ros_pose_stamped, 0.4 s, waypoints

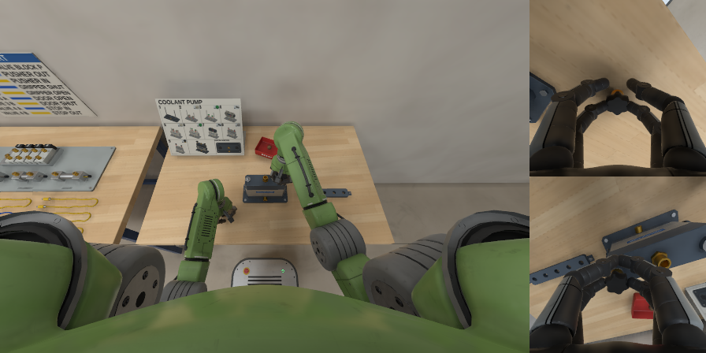R 456 -71 185, 0 0 -100, 32 95 0, 0, tips 19 -3 145, 18 6 145, -18 21 146, -18 -24 146. L 352 181 33, 0 0 -100, -65 76 0, 22, tips 19 19 146, 18 -19 146, -18 -20 147, -18 19 147. Base. Head 0 60. Camera 99 0 824, 50 0 -87, 0 -100 0
right_pose: {position: {x: 0.4560, y: -0.0712, z: 0.1852}, orientation: {x: -0.162, y: -0.987, z: 0.000, w: 0.002}}
right_gripper: {position: 0.0000}
right_thumb: {thumb_x: 0.0189, thumb_y: -0.0034, thumb_z: 0.1446}
right_index: {index_x: 0.0184, index_y: 0.0055, index_z: 0.1451}
right_middle: {middle_x: -0.0184, middle_y: 0.0210, middle_z: 0.1461}
right_ring: {ring_x: -0.0184, ring_y: -0.0243, ring_z: 0.1465}
left_pose: {position: {x: 0.3516, y: 0.1806, z: 0.0333}, orientation: {x: 0.344, y: -0.939, z: 0.001, w: 0.001}}
left_gripper: {position: 0.0216}
left_thumb: {thumb_x: 0.0186, thumb_y: 0.0187, thumb_z: 0.1465}
left_index: {index_x: 0.0184, index_y: -0.0189, index_z: 0.1463}
left_middle: {middle_x: -0.0184, middle_y: -0.0195, middle_z: 0.1468}
left_ring: {ring_x: -0.0184, ring_y: 0.0194, ring_z: 0.1466}
base: {forward: 0.0000, left: 0.0000, turn_left: 0.000}
head: {pan: -0.001, tilt: 1.046}

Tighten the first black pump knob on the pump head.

right_pose: {position: {x: 0.4580, y: -0.0712, z: 0.1852}, orientation: {x: -0.225, y: -0.974, z: 0.000, w: -0.001}}
right_thumb: {thumb_x: 0.0187, thumb_y: 0.0248, thumb_z: 0.1241}
right_index: {index_x: 0.0184, index_y: -0.0358, index_z: 0.1119}
right_middle: {middle_x: -0.0184, middle_y: -0.0258, middle_z: 0.1165}
right_ring: {ring_x: -0.0184, ring_y: 0.0244, ring_z: 0.1162}
left_pose: {position: {x: 0.3518, y: 0.1802, z: 0.0328}, orientation: {x: 0.340, y: -0.940, z: 0.002, w: -0.001}}
left_gripper: {position: 0.0219}
left_thumb: {thumb_x: 0.0186, thumb_y: 0.0189, thumb_z: 0.1465}
left_index: {index_x: 0.0184, index_y: -0.0194, index_z: 0.1465}
left_middle: {middle_x: -0.0184, middle_y: 0.0045, middle_z: 0.1374}
left_ring: {ring_x: -0.0184, ring_y: -0.0035, ring_z: 0.1376}
head: {pan: 0.014, tilt: 1.028}
